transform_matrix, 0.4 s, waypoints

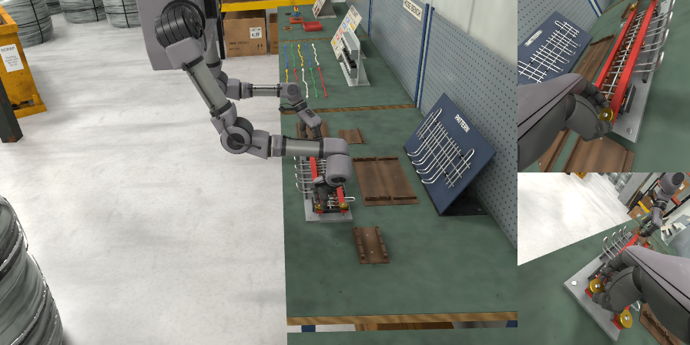R 434 -210 61, 2 1 -100, -29 96 0, 14, tips 18 29 124, 22 65 126, 5 52 120, -12 43 56, -28 40 51. L 417 253 60, 0 0 -100, -76 65 0, 20, tips 13 -30 123, 22 -67 125, 5 -65 124, -12 -43 55, -28 -40 51. Base. Camera 340 -1437 955, -8 85 -52, 100 5 -7
right matrix: -0.958 -0.285 0.016 0.434 -0.285 0.958 0.007 -0.210 -0.018 0.002 -1.000 0.061; gripper: 0.014; thumb: 0.018 0.029 0.124; index: 0.022 0.065 0.126; middle: 0.005 0.052 0.120; ring: -0.012 0.043 0.056; little: -0.028 0.040 0.051
left matrix: -0.654 -0.756 0.000 0.417 -0.756 0.654 0.001 0.253 -0.001 0.001 -1.000 0.060; gripper: 0.020; thumb: 0.013 -0.030 0.123; index: 0.022 -0.067 0.125; middle: 0.005 -0.065 0.124; ring: -0.012 -0.043 0.055; little: -0.028 -0.040 0.051
base: 0.000 0.000 0.000

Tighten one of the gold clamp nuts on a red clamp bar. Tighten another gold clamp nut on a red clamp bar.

right matrix: -0.959 -0.283 0.017 0.432 -0.283 0.959 0.008 -0.210 -0.019 0.003 -1.000 0.061; gripper: 0.000; thumb: 0.027 0.072 0.101; index: 0.020 0.036 0.114; middle: 0.005 0.046 0.117; little: -0.027 0.040 0.051
left matrix: -0.659 -0.752 -0.005 0.415 -0.752 0.659 -0.003 0.253 0.006 0.002 -1.000 0.060; gripper: 0.005; thumb: 0.015 -0.070 0.104; index: 0.020 -0.044 0.117; middle: 0.005 -0.046 0.115; ring: -0.011 -0.041 0.057; little: -0.028 -0.040 0.050
base: 0.000 0.000 -0.001
